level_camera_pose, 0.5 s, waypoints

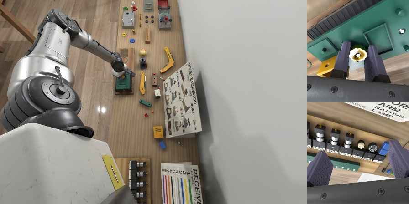R 30 727 -314, -1 100 -2, 50 -1 -86, 94. L -217 836 515, 0 100 1, -60 1 -80, 27. Base. Head 61 69. Camera 937, 0 93 36, 100 0 0
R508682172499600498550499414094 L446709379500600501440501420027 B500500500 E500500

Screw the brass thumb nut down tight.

R508682172499600499550499414094 L446709379501600500400501498017 E499500
